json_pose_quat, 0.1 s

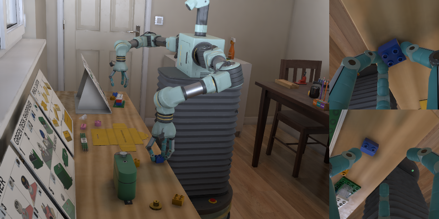R 399 -381 78, -1 0 -100, -99 -10 1, 76, tips 0 -46 147, 40 23 147, -40 23 147. L 352 616 22, 0 1 -100, 98 18 0, 19, tips 0 35 147, 5 -6 146, -6 -6 146. Base. Camera 685 1840 598, -25 -92 -29, -97 24 7
{"right": {"position": [0.399, -0.381, 0.078], "rotation": [0.003, 0.742, -0.670, -0.004], "gripper": 0.076, "thumb": [0.000, -0.046, 0.147], "index": [0.040, 0.023, 0.147], "middle": [-0.040, 0.023, 0.147]}, "left": {"position": [0.352, 0.616, 0.022], "rotation": [0.001, -0.641, -0.768, -0.002], "gripper": 0.019, "thumb": [0.000, 0.035, 0.147], "index": [0.005, -0.006, 0.146], "middle": [-0.006, -0.006, 0.146]}, "base": [0.000, 0.000, 0.000]}

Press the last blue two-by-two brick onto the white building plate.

{"right": {"index": [0.040, 0.024, 0.147]}, "left": {"position": [0.352, 0.614, 0.026], "gripper": 0.004, "thumb": [0.000, 0.019, 0.142], "index": [-0.008, 0.005, 0.136], "middle": [0.007, 0.004, 0.137]}}
